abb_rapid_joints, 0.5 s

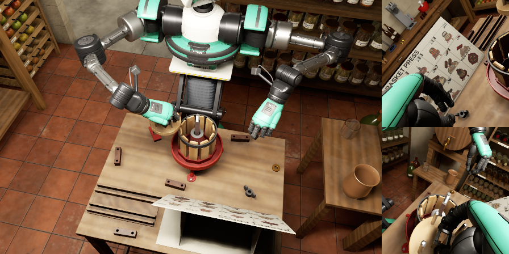R joints 94 35 -78 83 127 -87 -39, 438 -50 286, -30 -3 -95, -11 99 0, 25, tips 15 26 124, 24 66 126, 6 66 125, -10 43 56, -22 42 51. L joints 101 87 -83 126 89 -66 16, 424 270 274, 0 0 -100, -91 42 0, 9, tips 15 -35 124, 24 -58 126, 7 -58 125, -10 -40 66, -21 -39 60. Torso joints 306. Base. Camera 1075 179 1146, -58 -12 -81, -21 98 0
T_ROB_R: MoveAbsJ [94.3,34.7,-77.8,82.7,126.5,-87.2,-39.0], vmax, fine, tool0;
T_ROB_R: g_MoveTo 24.9;
T_ROB_R: Set_thumb [14.7,25.9,124.4];
T_ROB_R: Set_index [24.0,65.5,125.8];
T_ROB_R: Set_middle [6.2,66.0,125.3];
T_ROB_R: Set_ring [-10.1,42.8,55.8];
T_ROB_R: Set_little [-21.9,41.6,51.0];
T_ROB_L: MoveAbsJ [101.4,87.3,-82.7,126.5,89.2,-65.8,16.3], vmax, fine, tool0;
T_ROB_L: g_MoveTo 8.5;
T_ROB_L: Set_thumb [15.0,-34.8,124.5];
T_ROB_L: Set_index [24.1,-58.3,125.5];
T_ROB_L: Set_middle [6.7,-58.3,124.8];
T_ROB_L: Set_ring [-10.0,-40.1,66.0];
T_ROB_L: Set_little [-21.5,-38.7,59.6];
Set_torso [306.5];
Set_base [0.0,0.0,0.0];

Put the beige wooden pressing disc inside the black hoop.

T_ROB_R: MoveAbsJ [100.2,25.2,-77.6,84.7,125.6,-79.5,-21.8], vmax, fine, tool0;
T_ROB_R: g_MoveTo 9.8;
T_ROB_R: Set_thumb [17.7,48.8,117.5];
T_ROB_R: Set_index [22.0,51.8,121.8];
T_ROB_R: Set_middle [6.3,55.9,122.2];
T_ROB_R: Set_ring [-10.6,42.3,56.0];
T_ROB_R: Set_little [-21.5,41.6,50.9];
T_ROB_L: MoveAbsJ [101.3,87.5,-82.7,126.5,89.2,-65.7,16.2], vmax, fine, tool0;
T_ROB_L: Set_thumb [15.7,-34.2,124.5];
T_ROB_L: Set_ring [-10.2,-40.1,65.3];
T_ROB_L: Set_little [-21.0,-38.8,59.5];
Set_base [0.2,0.0,0.0];
